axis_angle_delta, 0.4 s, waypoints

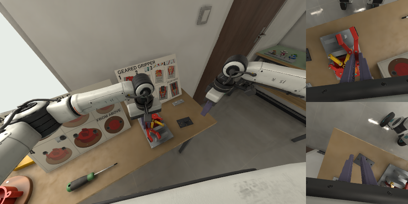R 410 -338 133, 0 0 -100, -55 84 0, 21. L 403 -24 99, -1 1 -100, -17 98 1, 11. Base. Head -10 49. Camera 147 -14 568, 65 -12 -75, -17 -98 0

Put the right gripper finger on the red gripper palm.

right position: 0.0 0.0 0.0; rotation: 0.99 0.07 -0.15 0.2
left position: 2.9 -8.4 -0.6; rotation: -0.05 -0.06 -1.00 9.9; gripper: 0.0
base: 0.0 0.0 0.0
